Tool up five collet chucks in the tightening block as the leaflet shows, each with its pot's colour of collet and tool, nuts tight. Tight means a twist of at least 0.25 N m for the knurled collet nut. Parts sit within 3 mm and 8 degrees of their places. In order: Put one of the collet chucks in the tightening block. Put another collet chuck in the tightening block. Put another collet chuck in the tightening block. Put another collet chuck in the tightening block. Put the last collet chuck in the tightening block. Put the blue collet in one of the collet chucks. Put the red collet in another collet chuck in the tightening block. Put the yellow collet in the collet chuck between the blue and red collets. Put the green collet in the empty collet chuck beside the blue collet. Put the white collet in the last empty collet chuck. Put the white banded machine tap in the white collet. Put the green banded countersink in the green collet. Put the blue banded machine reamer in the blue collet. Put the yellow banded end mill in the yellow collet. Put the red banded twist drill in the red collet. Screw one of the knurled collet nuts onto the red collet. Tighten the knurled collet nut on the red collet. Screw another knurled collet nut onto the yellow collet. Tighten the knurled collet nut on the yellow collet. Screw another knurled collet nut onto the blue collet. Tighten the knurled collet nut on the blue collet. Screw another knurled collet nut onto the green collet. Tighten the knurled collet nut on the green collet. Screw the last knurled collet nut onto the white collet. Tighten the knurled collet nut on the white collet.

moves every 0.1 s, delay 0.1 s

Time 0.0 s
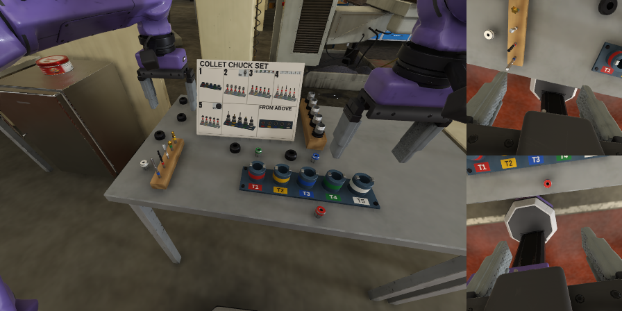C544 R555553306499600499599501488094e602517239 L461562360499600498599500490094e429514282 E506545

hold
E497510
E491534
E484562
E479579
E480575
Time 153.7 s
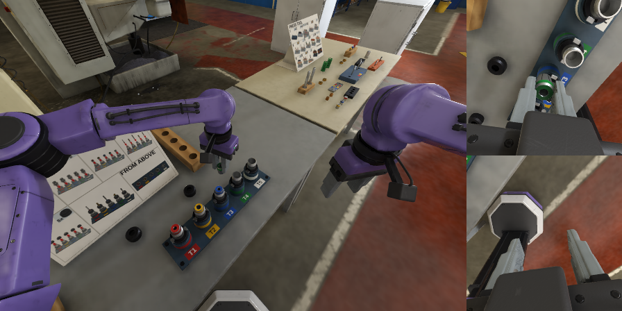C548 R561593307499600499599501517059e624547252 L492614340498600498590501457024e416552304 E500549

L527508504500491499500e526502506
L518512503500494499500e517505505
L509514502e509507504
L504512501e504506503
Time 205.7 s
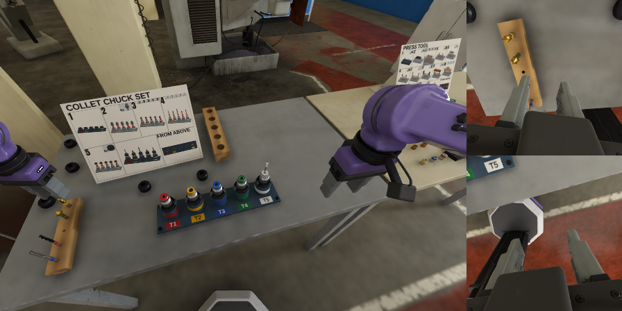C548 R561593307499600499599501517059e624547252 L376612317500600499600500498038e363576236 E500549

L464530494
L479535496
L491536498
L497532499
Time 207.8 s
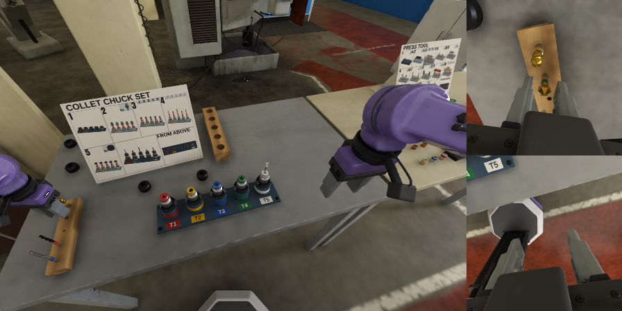C548 R561593307499600499599501517059e624547252 L363638316499600498600501498030e363579232 E500549

L500504500501500500503
L500501500
L500500500500500500495
hold
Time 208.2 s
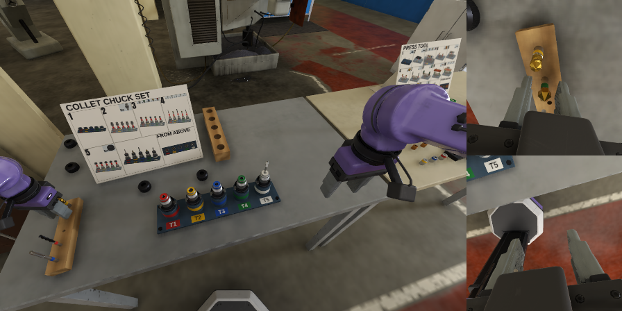C548 R561593307499600499599501517059e624547252 L363640316499600498600501498033e363579231 E500549

L500500500500500500472
hold
hold
hold
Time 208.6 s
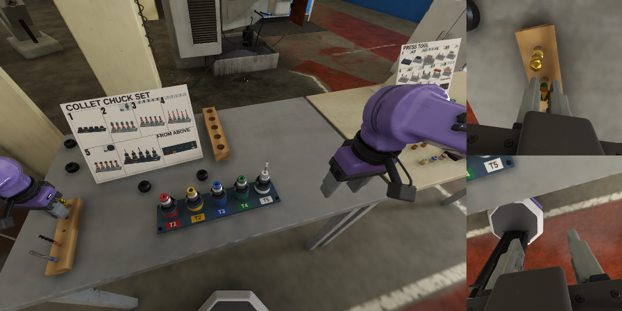C548 R561593307499600499599501517059e624547252 L363640316499600498600501498015e363579232 E500549

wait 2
L500496500
L500491499
L501484500
L501477500
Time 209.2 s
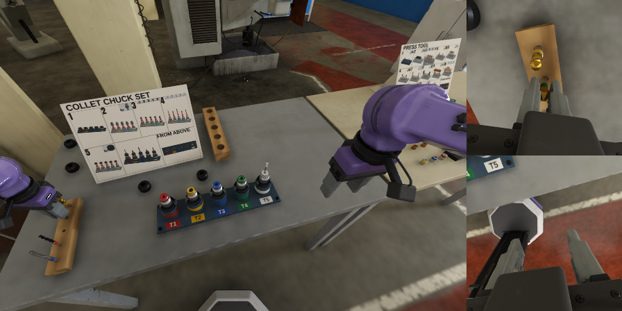C548 R561593307499600499599501517059e624547252 L363640316499600498600501498014e363579231 E500549

L501469500
L501461500
L506455501
L513452502
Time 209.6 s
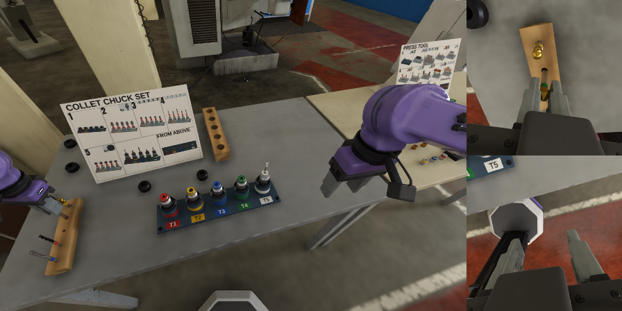C548 R561593307499600499599501517059e624547252 L363631316499600498600501498014e363579231 E500549

L528456505
L543462507
L555470508
L561475508
